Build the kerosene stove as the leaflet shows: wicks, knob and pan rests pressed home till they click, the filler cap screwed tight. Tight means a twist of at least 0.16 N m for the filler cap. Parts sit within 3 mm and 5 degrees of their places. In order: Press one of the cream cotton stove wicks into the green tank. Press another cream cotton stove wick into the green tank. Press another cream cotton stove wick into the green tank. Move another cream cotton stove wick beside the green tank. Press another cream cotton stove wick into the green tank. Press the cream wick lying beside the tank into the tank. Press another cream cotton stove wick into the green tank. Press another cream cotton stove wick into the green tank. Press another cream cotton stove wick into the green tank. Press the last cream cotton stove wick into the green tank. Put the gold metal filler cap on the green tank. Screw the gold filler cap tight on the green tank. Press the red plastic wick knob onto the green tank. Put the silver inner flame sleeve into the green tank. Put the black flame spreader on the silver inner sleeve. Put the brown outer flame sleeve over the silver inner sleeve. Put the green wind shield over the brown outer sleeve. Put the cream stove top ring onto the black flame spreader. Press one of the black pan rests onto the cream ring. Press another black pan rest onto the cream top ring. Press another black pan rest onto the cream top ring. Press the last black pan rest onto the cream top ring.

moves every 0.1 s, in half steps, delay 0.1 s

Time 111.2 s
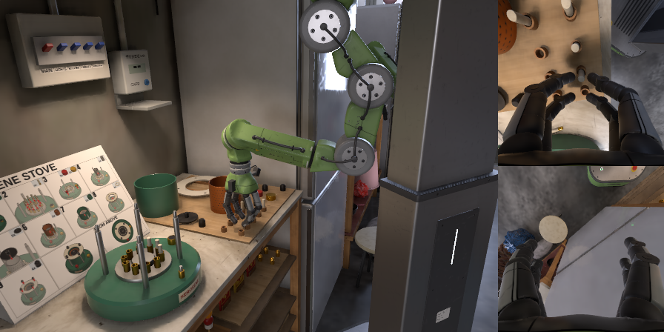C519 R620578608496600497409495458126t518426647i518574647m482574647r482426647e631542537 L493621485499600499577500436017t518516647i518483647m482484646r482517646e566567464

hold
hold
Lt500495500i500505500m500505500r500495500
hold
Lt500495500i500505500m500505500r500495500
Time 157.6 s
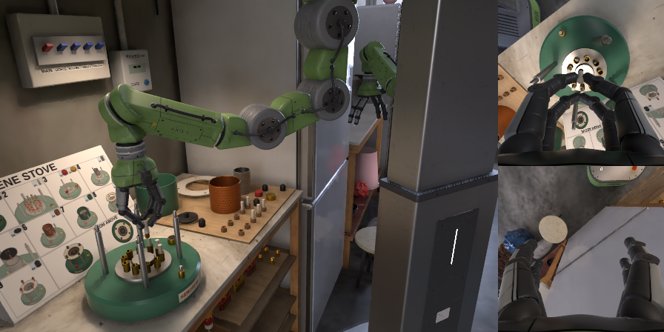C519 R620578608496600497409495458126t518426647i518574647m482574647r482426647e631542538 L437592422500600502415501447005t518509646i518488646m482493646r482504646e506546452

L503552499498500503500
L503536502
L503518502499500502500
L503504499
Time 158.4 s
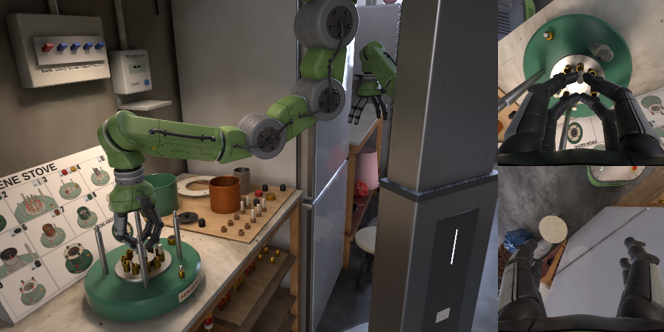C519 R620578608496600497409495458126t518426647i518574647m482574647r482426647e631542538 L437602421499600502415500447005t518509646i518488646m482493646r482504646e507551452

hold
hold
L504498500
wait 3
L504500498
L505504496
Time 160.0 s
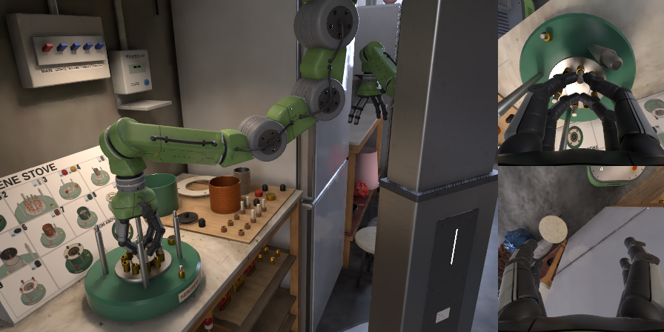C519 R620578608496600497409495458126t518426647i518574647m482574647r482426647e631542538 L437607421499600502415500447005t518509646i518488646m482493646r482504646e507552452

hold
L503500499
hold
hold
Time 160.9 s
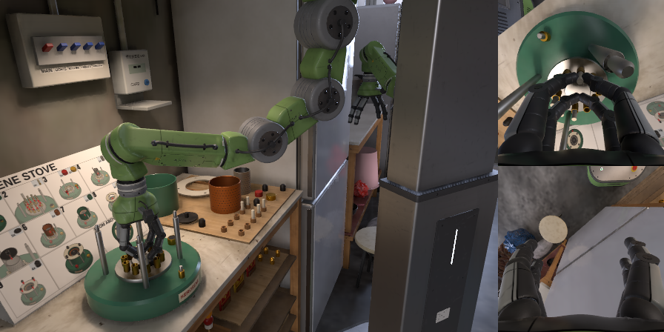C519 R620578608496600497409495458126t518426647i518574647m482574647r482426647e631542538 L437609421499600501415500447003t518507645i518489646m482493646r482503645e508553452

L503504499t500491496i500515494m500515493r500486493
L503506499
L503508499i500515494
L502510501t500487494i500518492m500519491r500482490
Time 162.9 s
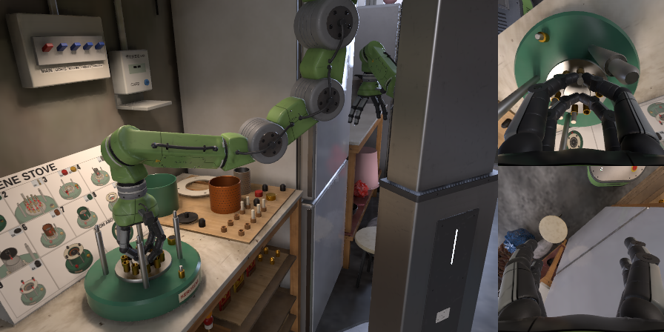C519 R620578608496600497409495458126t518426647i518574647m482574647r482426647e631542537 L437610421499600501415500447003t519508646i518489645m482493646r482503645e508553452

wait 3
L502496501
hold
hold
L502494504
hold
L501494503
hold
hold
L502494501
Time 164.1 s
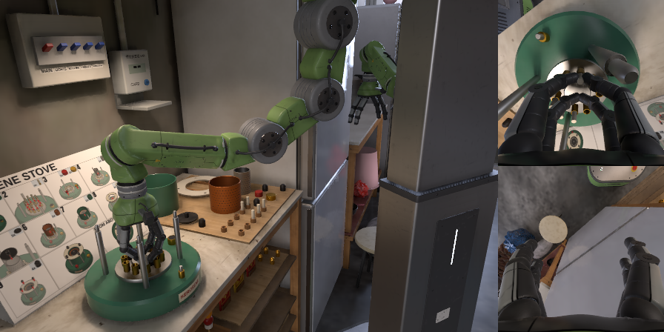C519 R620578608496600497409495458126t518426647i518574647m482574647r482426647e631542538 L437610421499600502415500447003t519508646i518489645m482493646r482503645e508553452

L503494499
hold
L504494500
hold
Lt500476486i501530483
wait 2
L503496499t500488494i500516493m500517491r500483491
Lt499500500i500501500m500501500r500499500
L502496501t500501500i500499500m500499500r500501500
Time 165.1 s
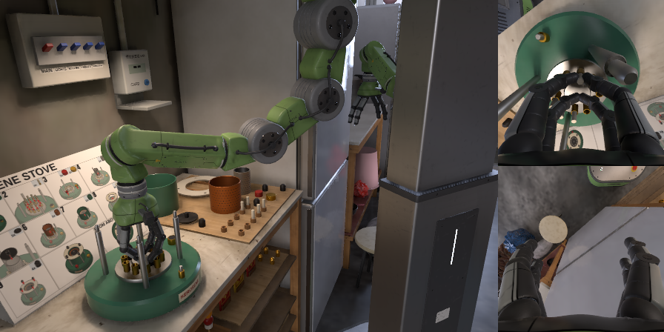C519 R620578608496600497409495458126t518426647i518574647m482574647r482426647e631542538 L438609421499600502415500447004t518509646i518489646m482492646r482504646e508553452

L501498503t500501500m500499500r500501500
Lt500501499i500499499m500499499r500501499
L501498503t500502499i500498499m500498499r500502499
L501498503t500504500i500494500m500495500r500509500
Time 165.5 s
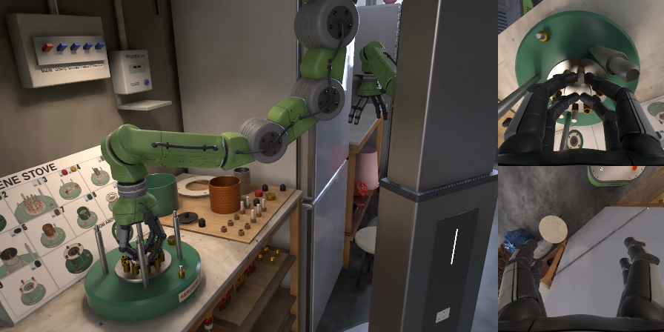C519 R620578608496600497409495458126t518426647i518574647m482574647r482426647e631542538 L437609421499600502415500447009t518512646i518487646m482490646r482506646e508553452

Lt500505501m500495501
Lt500502501i500497501m500496501r500507501
Li500501501
Li500502501
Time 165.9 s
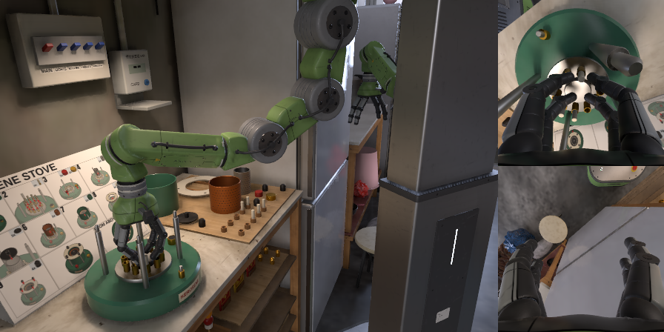C519 R620578608496600497409495458126t518426647i518574647m482574647r482426647e631542538 L437609422499600502415500447017t518516647i518482646m482485647r482514646e508553453

Li500502500m500499500r500501500
Lt500496500i500503500m500503500r500498500
Lt500494500i500506500m500505500r500496500
Lt500494500m500505500r500496500
Li500506500m500505500r500495500
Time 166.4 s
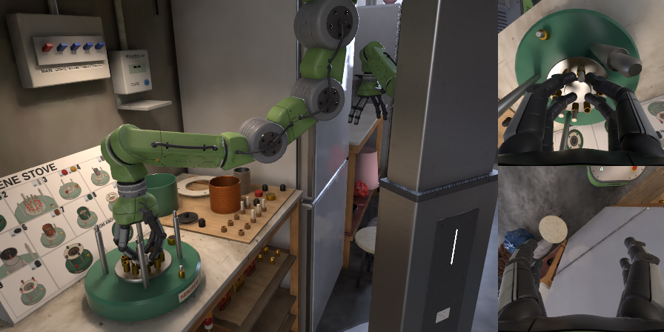C519 R620578608496600497409495458126t518426647i518574647m482574647r482426647e631542538 L437609422499600502415500447008t518512647i518487647m482488647r482512646e508553452

Lt500500499i500501499m500505500r500495500
Lt500500499m500505500r500495500
Lm500504500r500495500
Lt500489496i500514495m500512494r500489495
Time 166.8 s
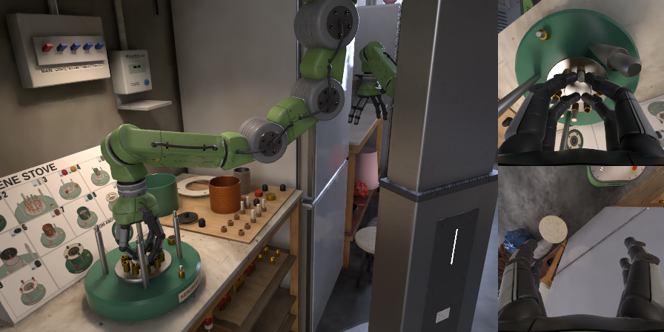C519 R620578608496600497409495458126t518426647i518574647m482574647r482426647e631542538 L437609422499600502415500447008t518512647i518488647m482493647r482507647e508553452

Lt500480490i500527487m500524485r500477486
Lt500474486i500535479m500532477r500469478
hold
Lt500475486m500531479
L503496499
L503494499t500481490i500527486m500523486r500477486
Lt500487494i500518492m500515492r500486493
L503494499r500485492
Lt500488495i500517492m500514493r500487493
L503494499
Lt500485493i500521490m500517491r500483491
Lt500483492i500522489m500519489r500481490
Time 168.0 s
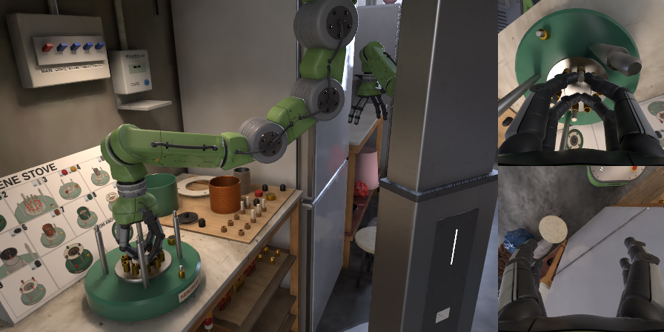C519 R620578608496600497409495458126t518426647i518574647m482574647r482426647e631542538 L437609422499600502415500447004t518510647i518490647m482496645r482506645e508553452

Lt500481490i500525486m500522487r500478487
Lt500479489i500529484m500525485r500475485
Lt500483492i500523488m500521489r500480489
Lt500494498i500508497m500507497r500493497
Lt500501500i500499500m500499500r500501500
Lt500501500i500499500m500499500r500501500
Lt500502500i500498500m500498500r500502500
Lt500502499i500498499m500498499r500502499
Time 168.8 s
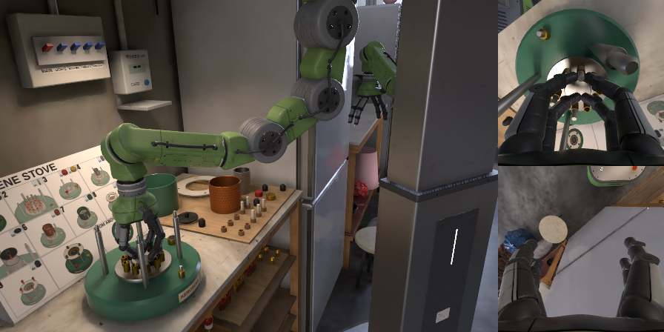C519 R620578608496600497409495458126t518426647i518574647m482574647r482426647e631542537 L437609422499600502415500447008t518512648i518487647m482493646r482508646e508553452

Lt500505499i500495499m500493500r500506500
Lt500504500i500496500m500492501r500506501
Lt500502500i500498500r500505501
Lr500503501
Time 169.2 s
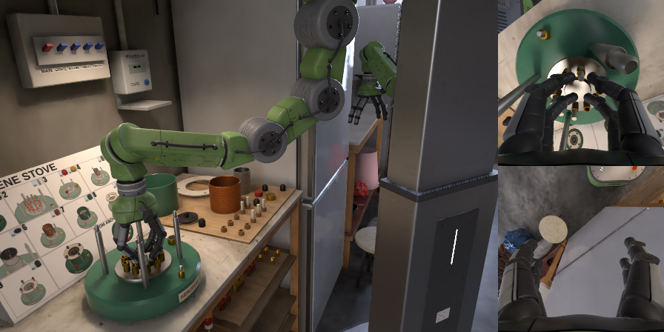C519 R620578608496600497409495458126t518426647i518574647m482574647r482426647e631542538 L437609422499600502415500447017t518516647i518483647m482486646r482514646e507553452

Lm500498500
hold
Lr500501500
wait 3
Le498510499
hold
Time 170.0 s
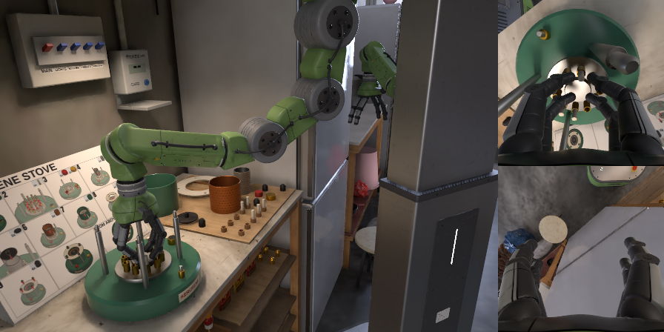C519 R620578608496600497409495458126t518426647i518574647m482574647r482426647e631542538 L437609422499600502415500447016t518516647i518484647m482484646r482516647e507554452

L503490499
L503472499
L503452499
L503430499
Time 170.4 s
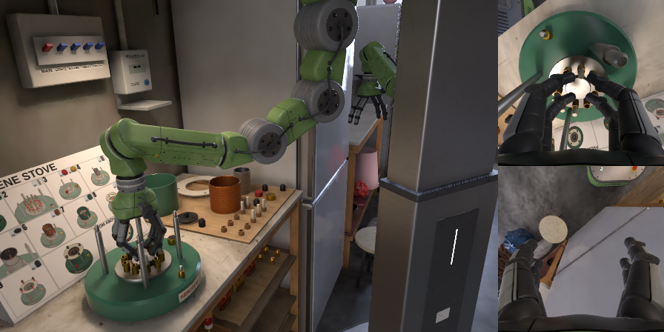C519 R620578608496600497409495458126t518426647i518574647m482574647r482426647e631542538 L437603422499600501415500447016t518516647i518484647m482484646r482516647e507553452

L505418507500502500500
L509416524501508498500
L513428546501514498500
L518452573501522498500e515486530
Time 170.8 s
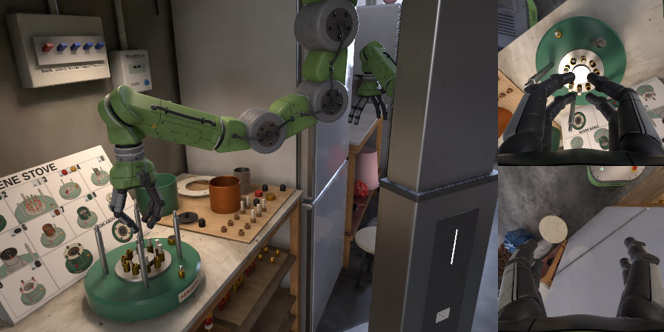C519 R620578608496600497409495458126t518426647i518574647m482574647r482426647e631542538 L438587427499600501413500451017t518516647i518484647m482484646r482516647e508546454

L525480590501530498500e527504538
L531506591501532498500
L537526588501530498500
L543542582501530498500
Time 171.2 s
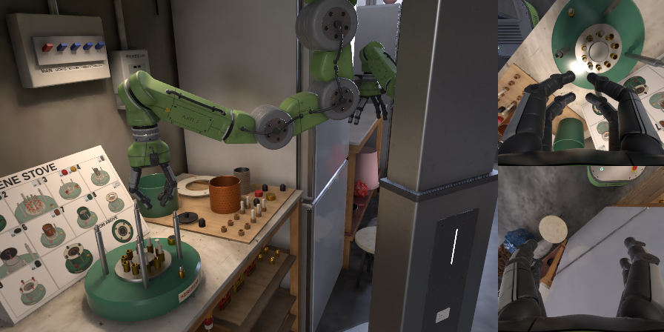C519 R620578608496600497409495458126t518426647i518574647m482574647r482426647e631542537 L443586443499600501405500469017t518516647i518484647m482484646r482516647e513547460

L546552577503530499500
L544554576503528499500
L546550577501528498500
L551544575500530500500
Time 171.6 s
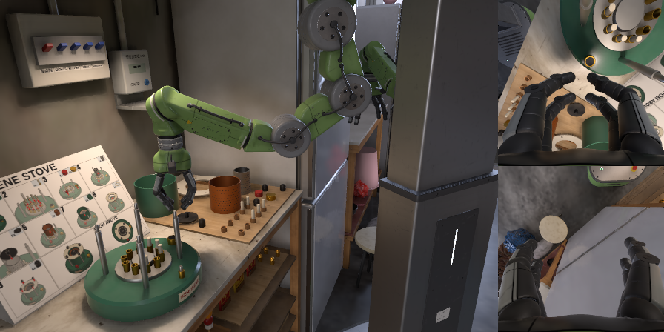C519 R620578608496600497409495458126t518426647i518574647m482574647r482426647e631542537 L453598463500600501400500493017t518516647i518484647m482484646r482516647e527556468

L560536573502532501500
L569522569503532499500
L575514566501532498500
L577512567500532500500
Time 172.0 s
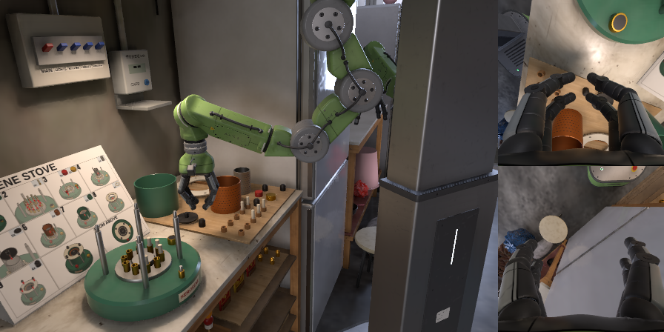C519 R620578608496600497409495458126t518426647i518574647m482574647r482426647e631542537 L467603478500600501401500517017t518516647i518484647m482484646r482516647e541560470

L577514567501532498500
L577514567503532499500
L501500498500500500500
hold
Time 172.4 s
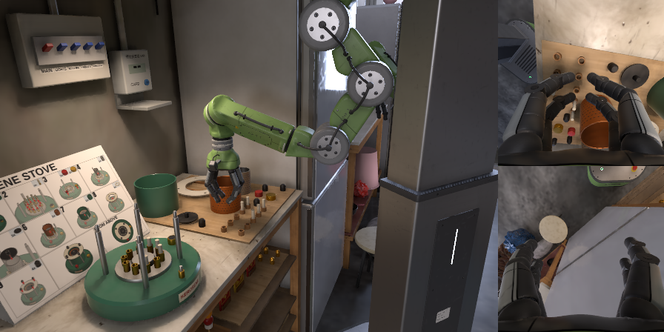C519 R621578608496600497409495458126t518426647i518574647m482574647r482426647e631542537 L478606488500600500405500532017t518516647i518484647m482484646r482516647e550561468

hold
hold
hold
hold
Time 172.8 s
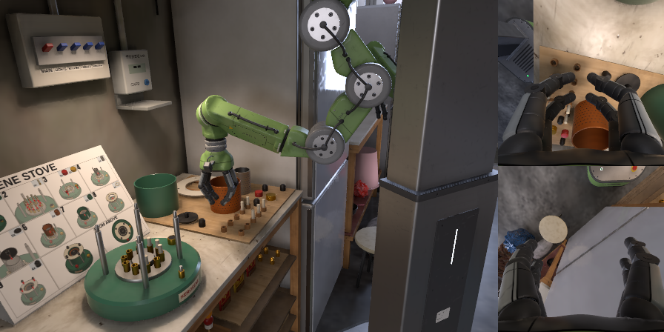C519 R620578608496600497409495458126t518426647i518574647m482574647r482426647e631542537 L475605486500600501404500528017t518516647i518484647m482484646r482516647e548561469

L501498498
hold
hold
hold
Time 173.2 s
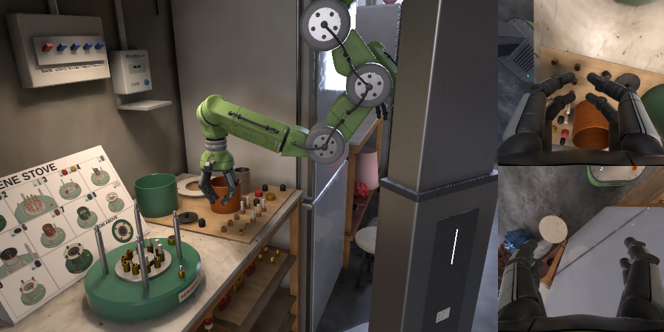C519 R620578608496600497409495458126t518426647i518574647m482574647r482426647e631542537 L475605486500600501404500528017t518516647i518484647m482484646r482516647e548561469

hold
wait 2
R501498498
R501492498e500492500 L501500498e500498500
R501484498e500482500 Le503492499
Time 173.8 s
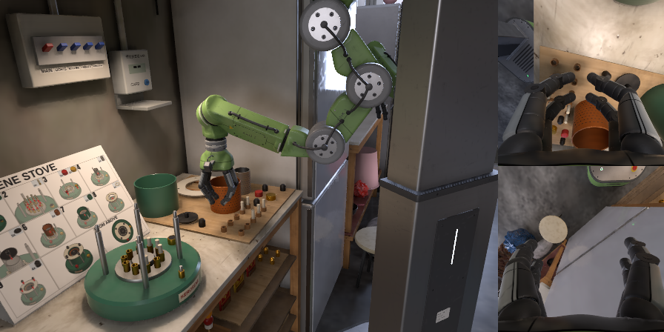C519 R620578608496600497409495458126t518426647i518574647m482574647r482426647e631541537 L475605486500600501404500528017t518516647i518484647m482484646r482516647e548561469

R501474498e500474500 L501500498e503484499
R501468498e498470499 Le505480499
R501466498e498468499 Le505482499
R502468497e498468499 Le505484499
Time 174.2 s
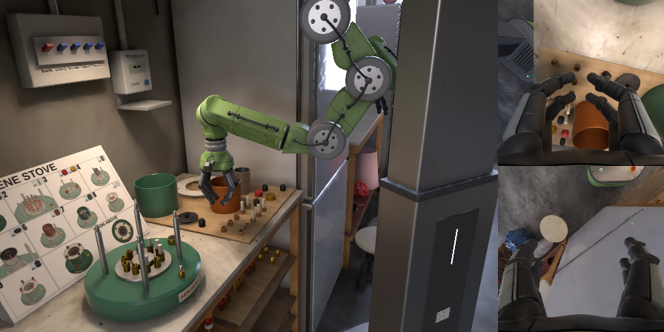C519 R620571608496600497409495458126t518426647i518574647m482574647r482426647e631535537 L475605486501600501404500528017t518516647i518484647m482484646r482516647e549557468

R502472497e500472500 L501498498e505484499
R501478498e500480500 Le503486499
Re500490500 Le503490499
R501496498e500496500 Le503492499
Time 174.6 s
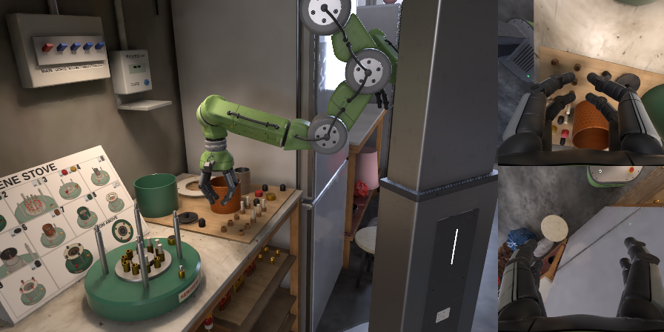C519 R620567608496600497409495458126t518426647i518574647m482574647r482426647e631531537 L475605486500600500404500528017t518516647i518484647m482484646r482516647e550554468

hold
hold
hold
L513500510503506499500
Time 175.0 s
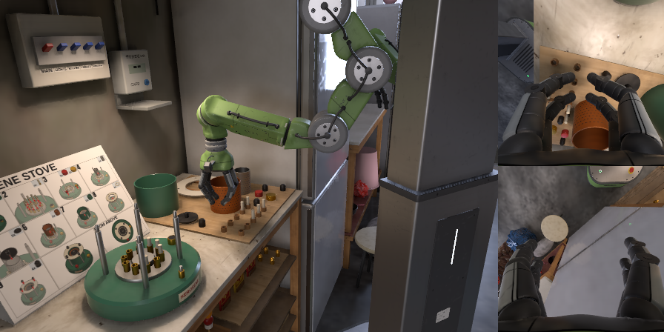C519 R620567608496600497409495458126t518426647i518574647m482574647r482426647e631531537 L475605486500600501404500528017t518516647i518484647m482484646r482516647e550553468

L525502521503510499500
L538504534501516498500
L547504543500522500500
L557506549500524500500
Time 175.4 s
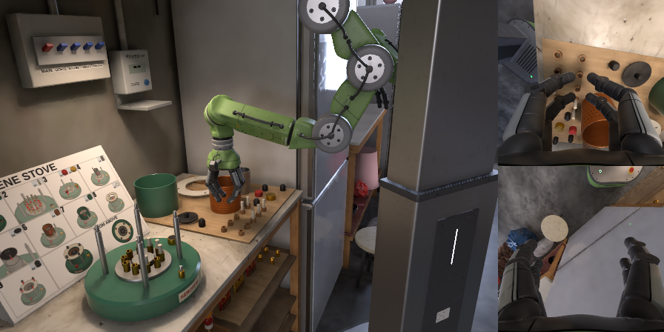C519 R620567608496600497409495458126t518426647i518574647m482574647r482426647e631531537 L483606493501600501408501539017t518516647i518484647m482484646r482516647e554553466

Re500498500 L561508554503526499500e523510476
L563508555503528499500
L563508555501528498500
L561508555501526498500
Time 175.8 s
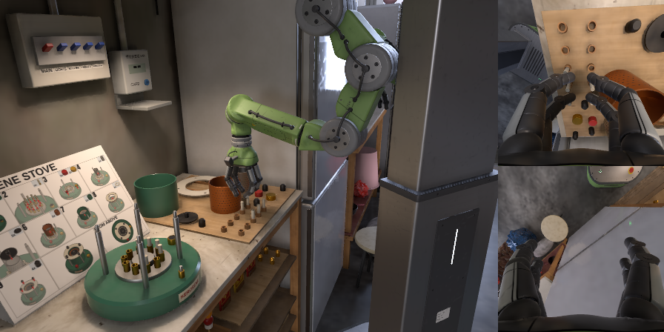C519 R620567608496600497409495458126t518426647i518574647m482574647r482426647e631530537 L496608505501600501418501557017t518516647i518484647m482484646r482516647e558554461

L561510555501526498500
L560512553503526499500
L557518549503524499500
L538532534503516499500
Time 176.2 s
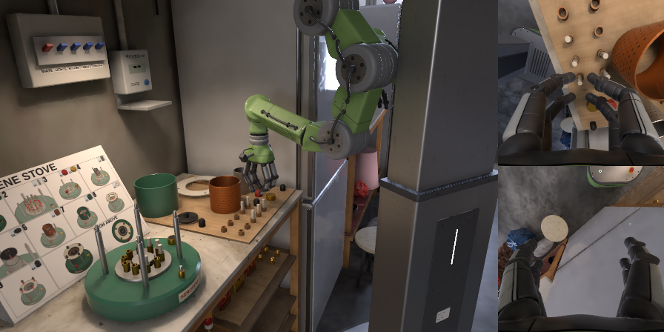C519 R620567608496600497409495458126t518426647i518574647m482574647r482426647e631530537 L508611517501600500430500571017t518516647i518484647m482484646r482516647e556555457

L516546516501508498500
L504542505
L501528498
L501514498
